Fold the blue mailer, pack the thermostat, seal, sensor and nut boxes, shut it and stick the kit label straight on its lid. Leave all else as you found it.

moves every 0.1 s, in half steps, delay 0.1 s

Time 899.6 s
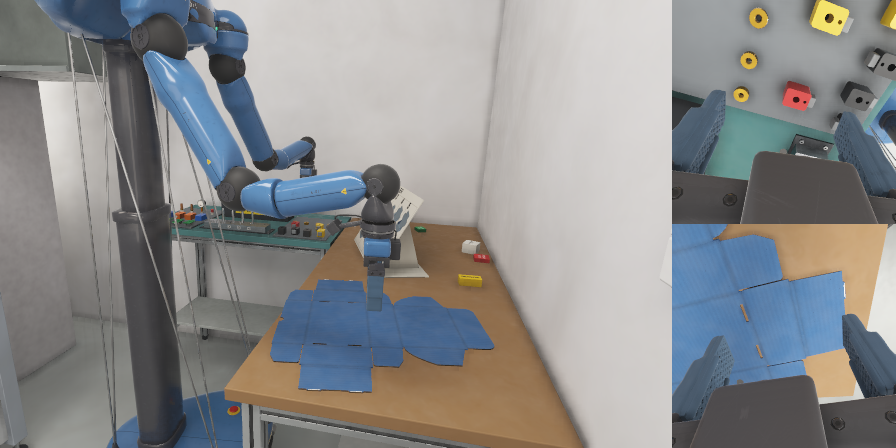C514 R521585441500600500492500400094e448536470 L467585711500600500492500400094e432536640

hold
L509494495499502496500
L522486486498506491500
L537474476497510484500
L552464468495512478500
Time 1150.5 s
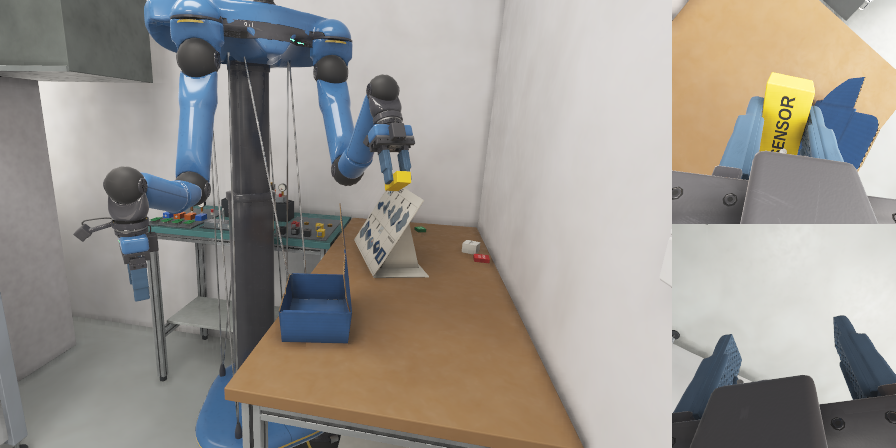C514 R395592455500600505553504415080e400548530 L533532479514587453404500472034e508535562

L402516484503524500500
L403518489504524499500
L402520497504524499500
L402522503504524499500
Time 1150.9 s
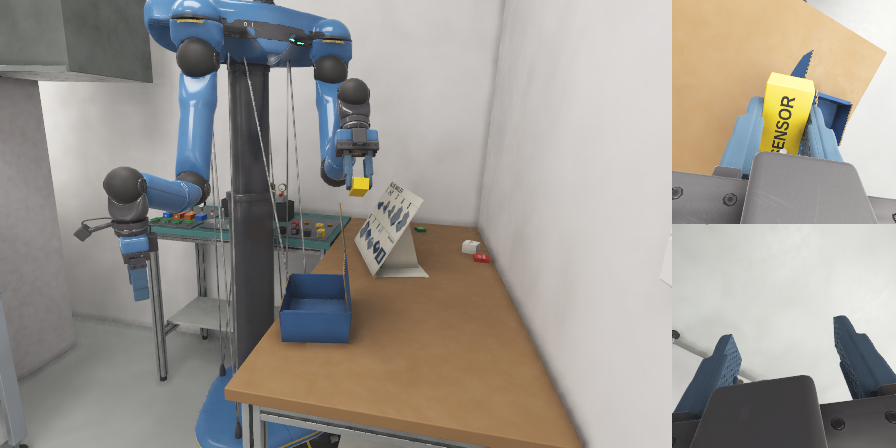C514 R395592455500600505553504415080e400548530 L511535475506588453401502490034e499536562

L407524506504524499500
L413528509507524499500
L421544518509524498500
L433560526510518499500
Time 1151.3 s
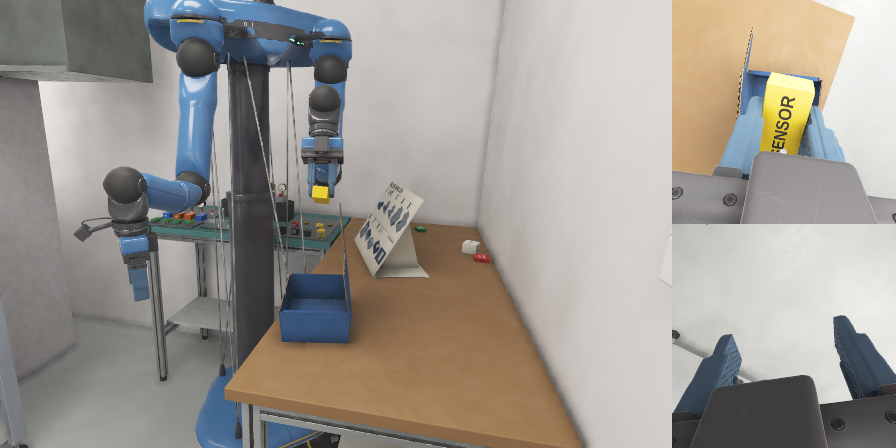C514 R395592455500600505553504415080e400548530 L490541476499590457400503508034e492538564

L461580525514506501500
L490596519517494501500
L506600516517488501500
L510598515517486501500
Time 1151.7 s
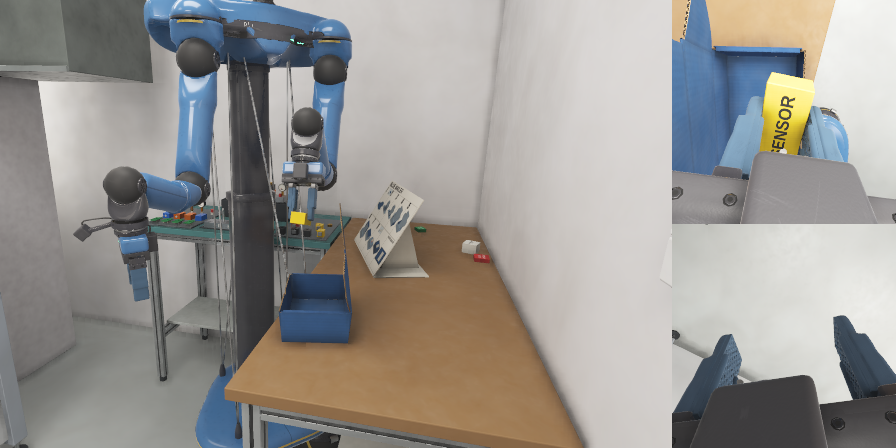C514 R395591455500600505553504415080e400548530 L481558481497594467401502514034e489541571

L513596518515484503500
L514592522514484501500
L511572522511488501500
L509550516508492501500
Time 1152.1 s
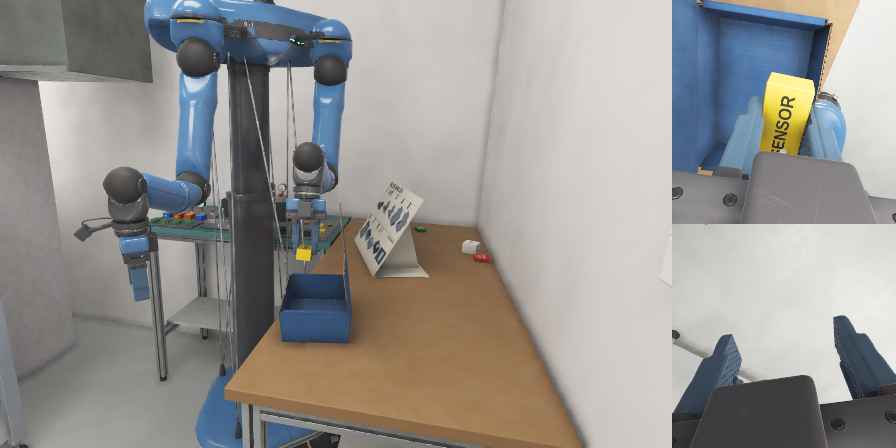C514 R395592455500600505553504415080e400548530 L483580485499598478400500503034e490543575

L505524509506496500500
hold
hold
hold
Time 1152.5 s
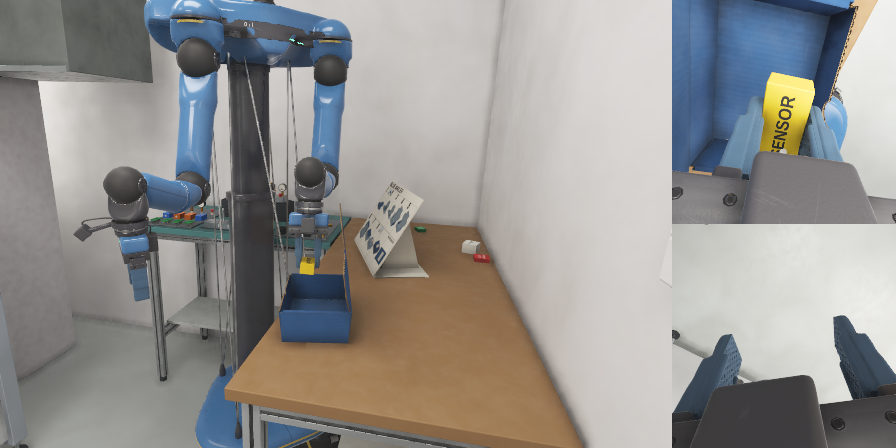C514 R395592455500600505553504415080e400548530 L485587488500599483400500499034e490544576

hold
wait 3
L496512493503500500500
L494530484506500500500
L495550476507500499500
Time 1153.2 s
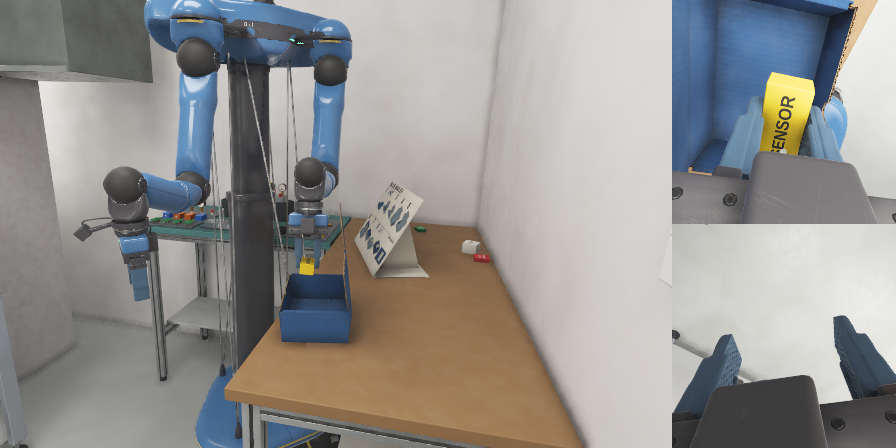C514 R395591455500600505553504415080e400548530 L484588487500599484400500499034e490543575

L497564469510500499500
L499572474508500501500
L501576483506500500500
L502578493504500499500
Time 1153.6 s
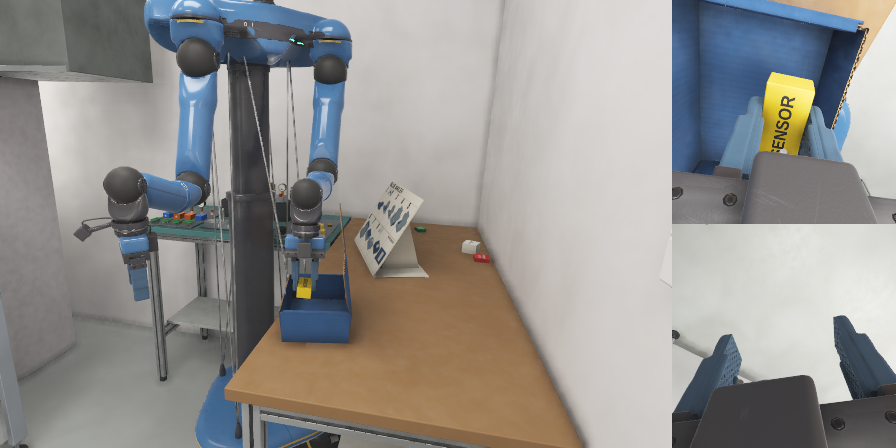C514 R395592455500600505553504415080e400548530 L483602481500600491400500499034e489539566

L502572496
L500560500
L498544504
L500522503
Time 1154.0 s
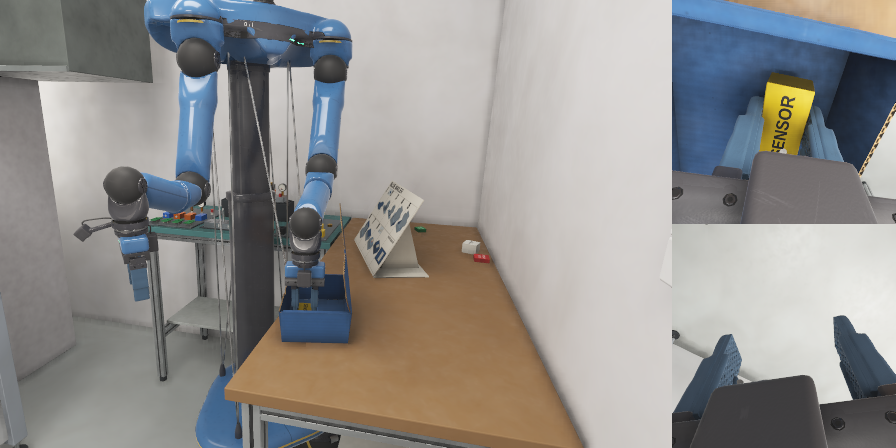C514 R395592455500600505553504415080e400548530 L484618480500600493400500499034e489535560

L501506502
hold
hold
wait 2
L500502500
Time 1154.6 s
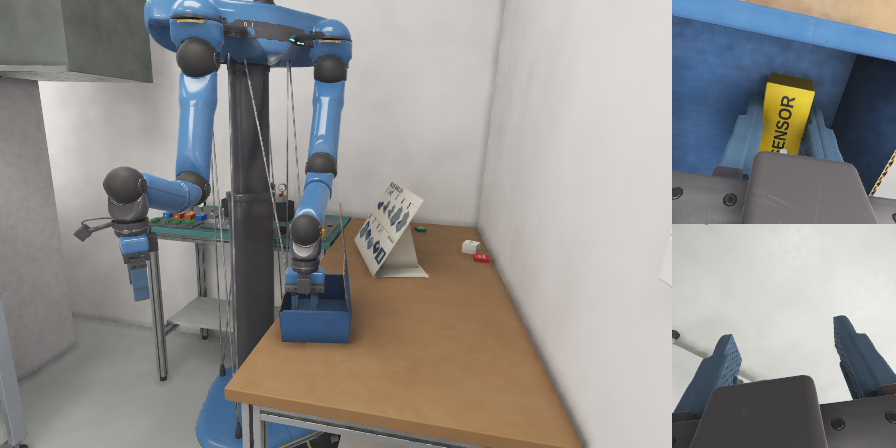C514 R395592455500600505553504415080e400548530 L484621480500600493400500499034e489535559

hold
hold
L501500502
L501500502500500500505
L500500500500500500515
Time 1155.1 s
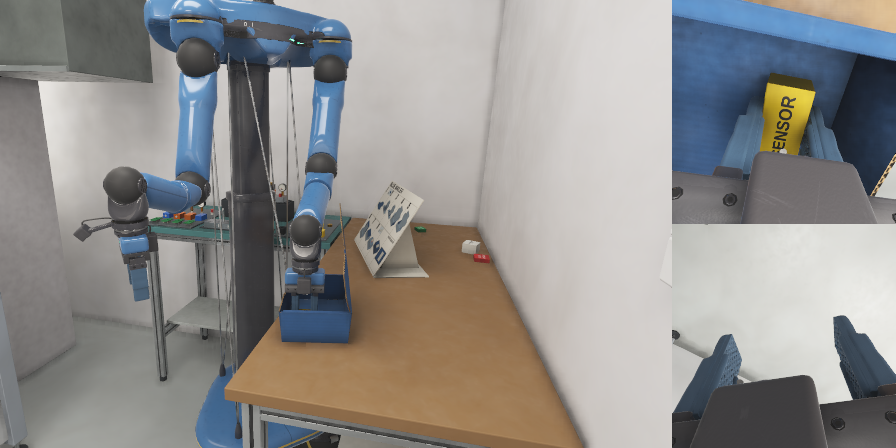C514 R395592455500600505553504415080e400548530 L484621480500600493400500499034e489535559

L500500500500500500513
hold
hold
hold
hold
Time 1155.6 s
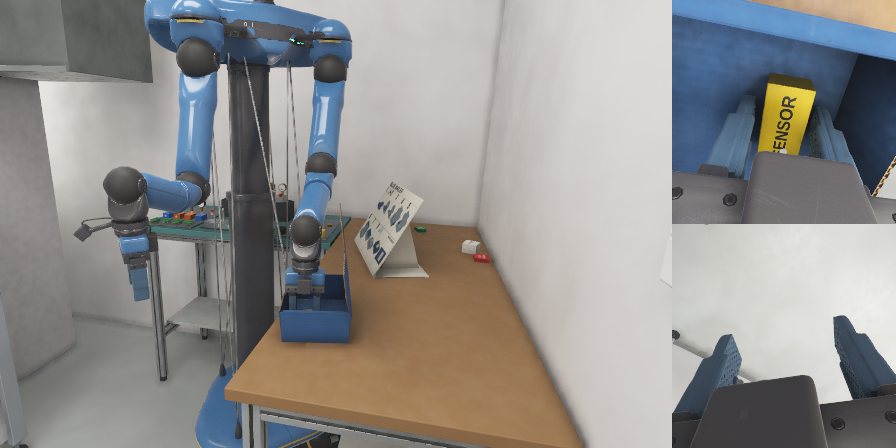C514 R395592455500600505553504415080e400548530 L484621480500600493400500499047e489535559

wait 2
L500496500
L500478503
L501456507
L499428508497500500500
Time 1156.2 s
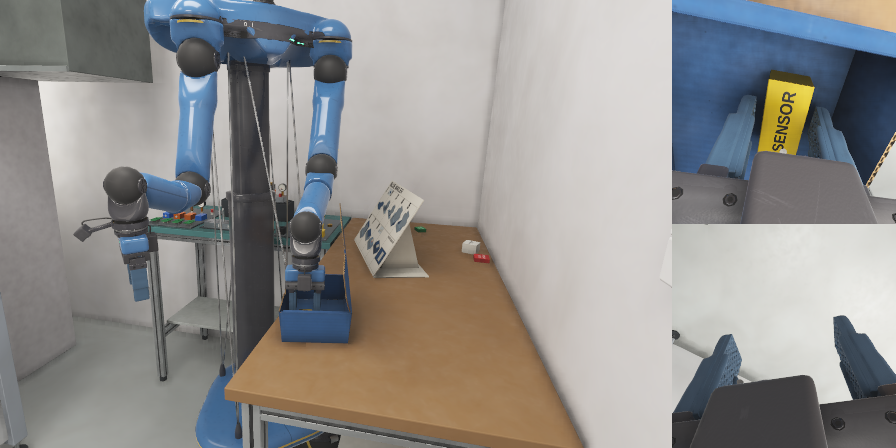C514 R395592455500600505553504415080e400548530 L484618480500600493400500499047e489535560

L498406507494500500504
L494398511493502501500
L489400512490502501507
L491400505489500499500
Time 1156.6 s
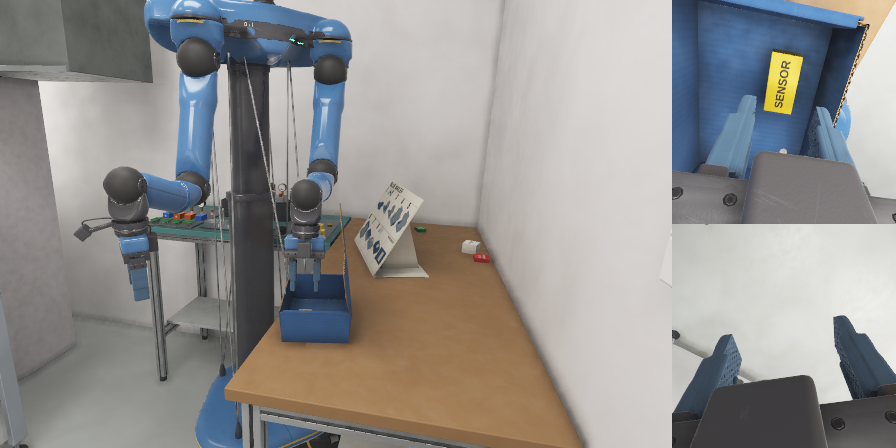C514 R395592455500600505553504415080e400548530 L483597482500599487400500500052e489540569

L493400498487500500503
L493400492486502502500
L492402488484506500503
L495400491483508502500
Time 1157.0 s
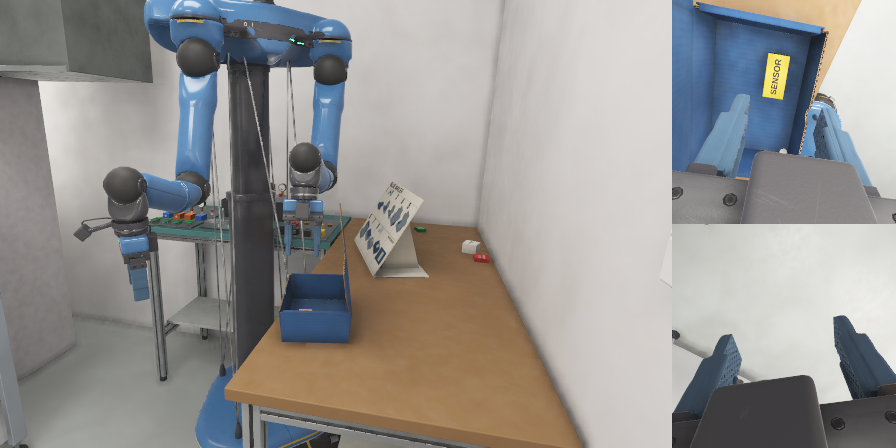C514 R395592455500600505553504415080e400548530 L481575482499597476400499501060e489542572

L497400497483508502506
L500398500483510499500
L506402498483508499504
L536420487484498500500
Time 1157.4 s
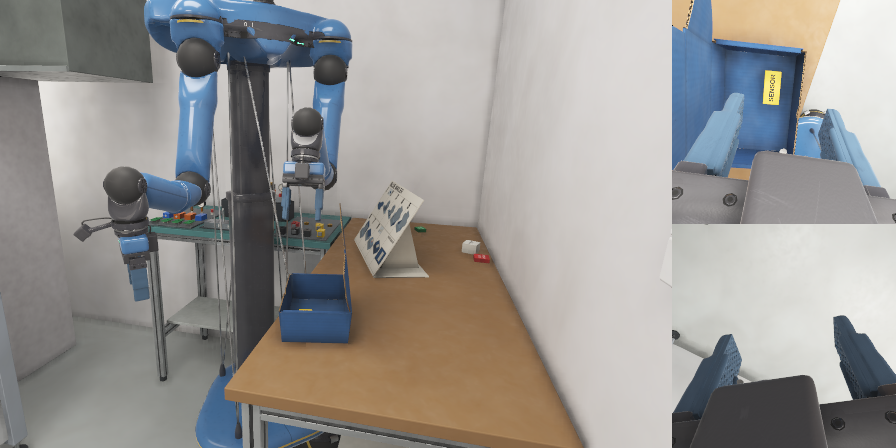C514 R395592455500600505553504415080e400548530 L481553481497593464400500508070e489541570

L571438478487486500500
L590452478490482501500
L595460482492480499503
L597462490493478498500
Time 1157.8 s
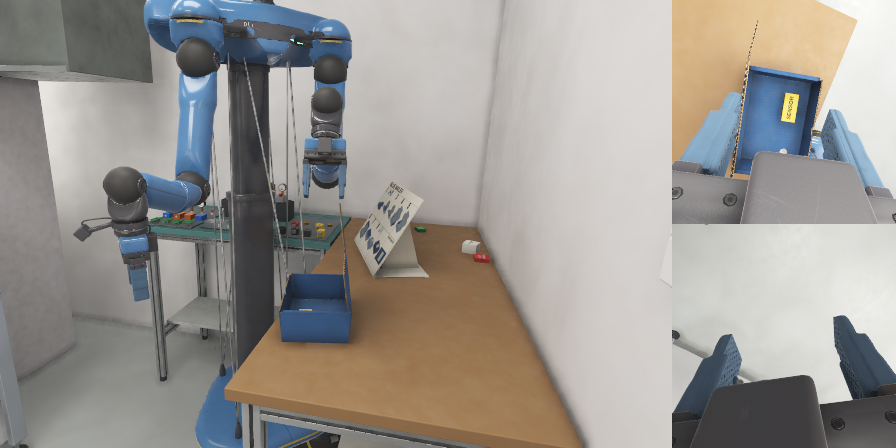C514 R395592455500600505553504415080e400548530 L496540477501589455400500498073e493539565

L597462499494478500500
L597468506494480500500
L598474513496480498503
L599478517496478498500
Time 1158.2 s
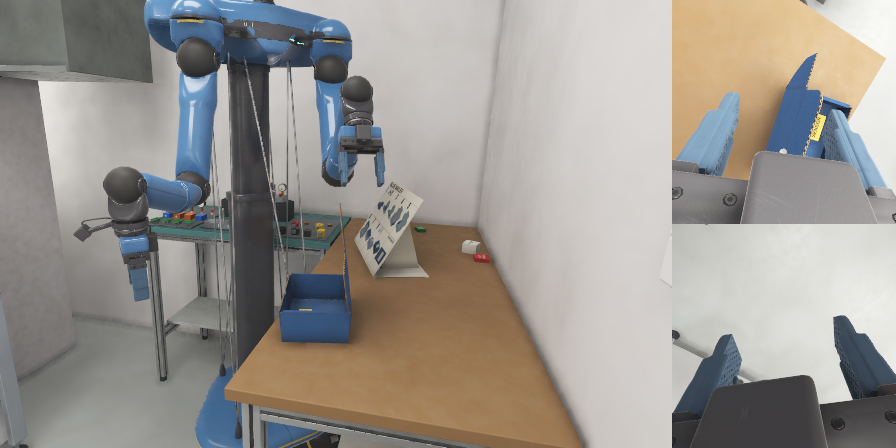C514 R395592455500600505553504415080e400548530 L518532477509587452402500482076e501536562

L599480520496478498500
L597484524496478498500
L594488530497478497500
L592492539499478498500
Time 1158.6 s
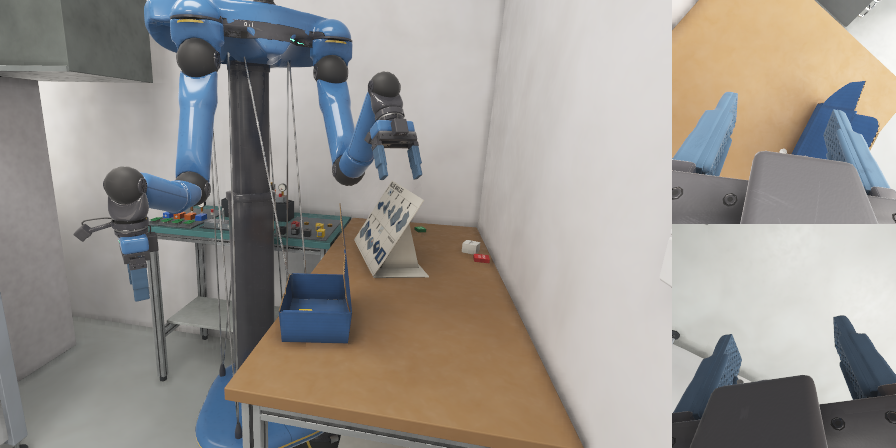C514 R395592455500600505553504415080e400548530 L540528482517586452406500466076e510535563

L591496548500478500505
L591500551502480499500
L584502549502482499500
L550502531500488500500
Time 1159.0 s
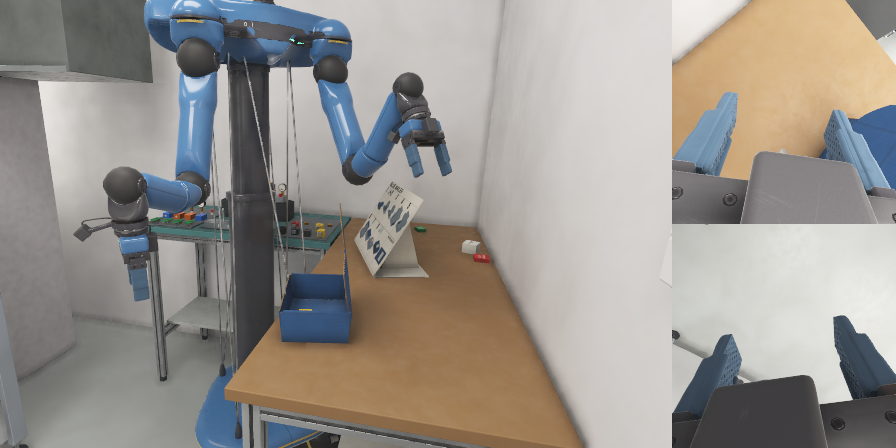C514 R395592455500600505553504415080e400548530 L560528492525586455412500452077e517535566

L515500511500494500497
hold
hold
L499500498
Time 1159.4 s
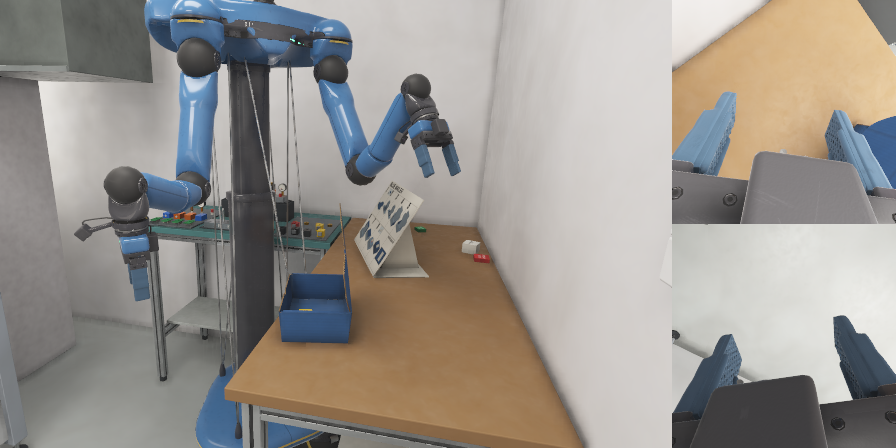C514 R395592455500600505553504415080e400548530 L565528495527586456415500448078e520535568

hold
hold
hold
hold
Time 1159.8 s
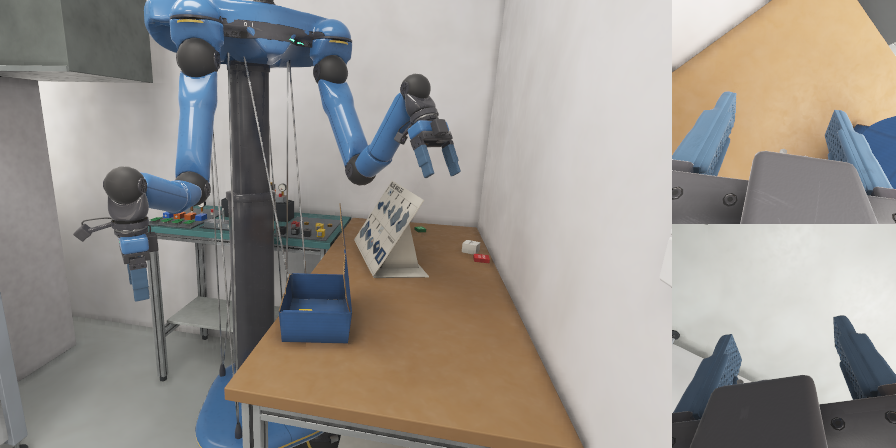C514 R395592455500600505553504415080e400548530 L565528494527586456415500448078e520535567

L534502524501492502500
L569506549503484500500
L583508563503480500500
L583510569501480502500
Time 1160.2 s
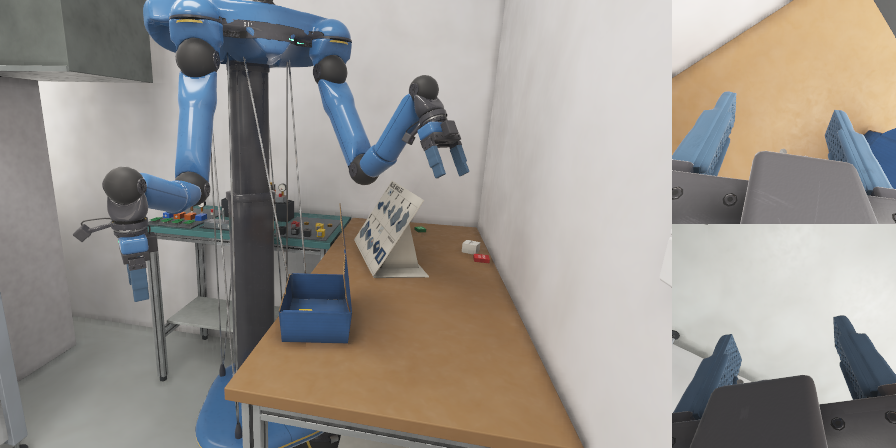C514 R395592455500600505553504415080e400548530 L574529501530586460419501441078e523535569

L577510571501480502500
L573508572503480500500
L568506576504480499500
L565506579504480502500
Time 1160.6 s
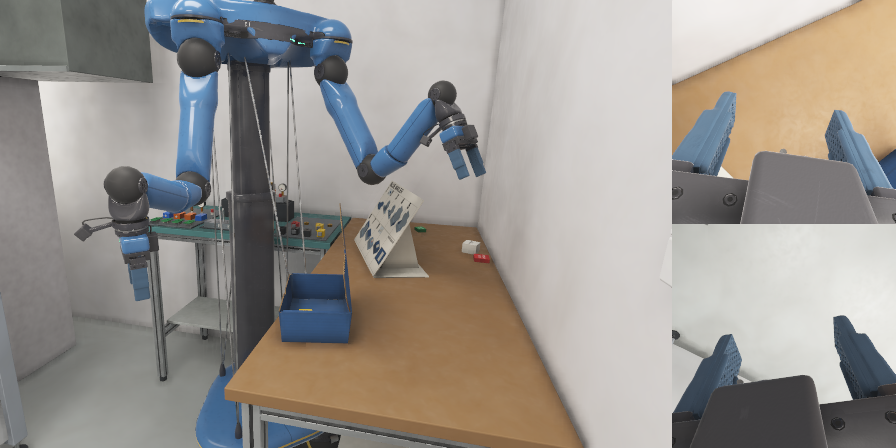C514 R395591455500600505553504415080e400548530 L592531517535587466429501430078e529536576

L563508583504480502500
L564510587504480502500
L557510588504482502500
L552510587503482500500
